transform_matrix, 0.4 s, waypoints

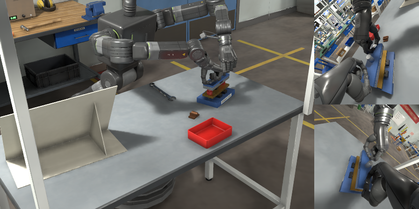R 567 -63 99, 0 -1 -100, 31 95 -1, 1, tips 17 35 105, 18 59 107, 7 44 67, -10 40 60, -21 40 54. L 566 63 99, 0 0 -100, -67 75 0, 2, tips 17 -34 106, 21 -58 107, 7 -44 66, -10 -40 59, -21 -40 54. Base. Camera 1408 -1533 909, -54 69 -47, 80 60 -4
right matrix: -0.950 0.314 -0.002 0.567 0.314 0.949 -0.008 -0.063 0.000 -0.009 -1.000 0.099; gripper: 0.001; thumb: 0.017 0.035 0.105; index: 0.018 0.059 0.107; middle: 0.007 0.044 0.067; ring: -0.010 0.040 0.060; little: -0.021 0.040 0.054
left matrix: -0.745 -0.667 -0.005 0.566 -0.667 0.745 0.000 0.063 0.003 0.003 -1.000 0.099; gripper: 0.002; thumb: 0.017 -0.034 0.106; index: 0.021 -0.058 0.107; middle: 0.007 -0.044 0.066; ring: -0.010 -0.040 0.059; little: -0.021 -0.040 0.054
base: 0.000 0.000 0.000

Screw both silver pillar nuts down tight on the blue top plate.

right matrix: -0.614 0.789 -0.002 0.566 0.789 0.614 -0.002 -0.066 0.000 -0.003 -1.000 0.098; gripper: 0.000; thumb: 0.019 0.039 0.104; index: 0.020 0.052 0.105; middle: 0.007 0.045 0.063; ring: -0.010 0.041 0.057; little: -0.021 0.040 0.052
left matrix: -0.990 -0.142 -0.001 0.567 -0.142 0.990 0.001 0.063 0.001 0.001 -1.000 0.099; gripper: 0.000; thumb: 0.019 -0.039 0.103; index: 0.019 -0.053 0.105; middle: 0.007 -0.045 0.063; ring: -0.011 -0.042 0.056; little: -0.021 -0.041 0.052
